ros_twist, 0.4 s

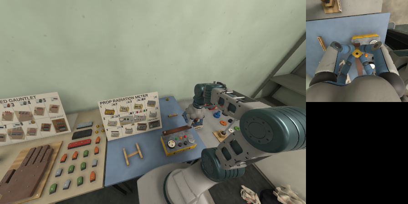R 347 -201 168, 0 0 -100, -64 77 0, 24, tips 0 -22 157, 22 0 157, 0 22 157, -22 0 157. Base. Camera 20 142 723, 71 -19 -68, -25 -97 0

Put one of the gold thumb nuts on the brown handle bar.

twist: {linear: {x: 0.001, y: 0.002, z: -0.031}, angular: {x: 0.00, y: 0.00, z: 0.00}}
gripper: {position: 0.010}
thumb: {thumb_x: 0.000, thumb_y: 0.000, thumb_z: 0.000}
index: {index_x: 0.000, index_y: 0.000, index_z: 0.000}
middle: {middle_x: 0.000, middle_y: 0.000, middle_z: 0.000}
ring: {ring_x: 0.000, ring_y: 0.000, ring_z: 0.000}
cmd_vel: {linear: {x: 0.000, y: 0.000}, angular: {z: 0.000}}
